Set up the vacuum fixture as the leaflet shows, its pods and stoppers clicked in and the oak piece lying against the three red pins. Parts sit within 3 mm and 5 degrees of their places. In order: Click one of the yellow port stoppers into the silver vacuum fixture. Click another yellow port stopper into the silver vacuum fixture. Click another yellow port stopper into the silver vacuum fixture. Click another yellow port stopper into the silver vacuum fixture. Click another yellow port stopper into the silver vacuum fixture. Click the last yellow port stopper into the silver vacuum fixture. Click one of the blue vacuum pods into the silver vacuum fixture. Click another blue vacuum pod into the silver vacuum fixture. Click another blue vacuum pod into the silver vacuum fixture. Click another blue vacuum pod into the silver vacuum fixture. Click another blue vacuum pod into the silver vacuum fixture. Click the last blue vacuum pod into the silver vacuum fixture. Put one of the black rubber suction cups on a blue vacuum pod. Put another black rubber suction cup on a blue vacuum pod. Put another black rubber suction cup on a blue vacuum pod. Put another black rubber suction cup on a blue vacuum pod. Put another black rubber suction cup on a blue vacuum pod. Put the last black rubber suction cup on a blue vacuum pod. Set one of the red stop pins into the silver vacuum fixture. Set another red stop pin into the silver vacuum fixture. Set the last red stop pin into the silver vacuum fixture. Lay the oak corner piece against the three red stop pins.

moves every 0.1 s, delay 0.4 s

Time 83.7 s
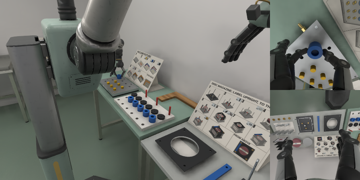C526 R578526355500600500450500587126t500425645i523574647m500574647r477574647e504458342 L463640624499600500597501474036t500528644i523423645m500474646r477422645e426536567

hold
L499503499t500493498m500512497
L499501499t500501500m500501500
Lm500500501
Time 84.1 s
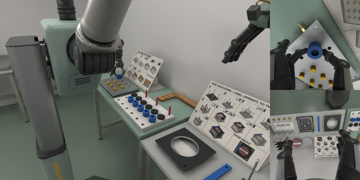C526 R578526355500600500450500587126t500425645i523574647m500574647r477574647e504458342 L463640624499600501597501474036t500528644i523423645m500474646r477422645e426536567

Lt500501500m500501500
Lt500501500m500500499
Lt500502500m500500499
Lt500505500i500498499m500496500r500498499
L498498498t500509501i500488494m500493501r500488494
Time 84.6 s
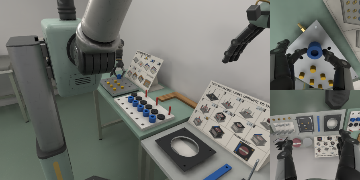C526 R578526355500600500450500587126t500425645i523574647m500574647r477574647e504458342 L463640624499600500597501474040t500529644i523423645m500471646r477422645e426536567

L499491498t500507501i500483491r500483491
L500483498i500484490m500497500r500484490
L501476491t500501500i500487491m500499500r500489492
L503474481i500491493r500493494
L508482465i500494495r500492493
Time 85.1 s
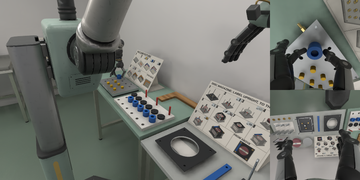C526 R578526356500600500450500587126t500425645i523574647m500574647r477574647e504458342 L463640624499600500597501474048t500533644i523419644m500468646r477418643e426536567

L513493451
L515498445i500499499r500496496
L516499445i500497497r500496497
L516500447e497497500
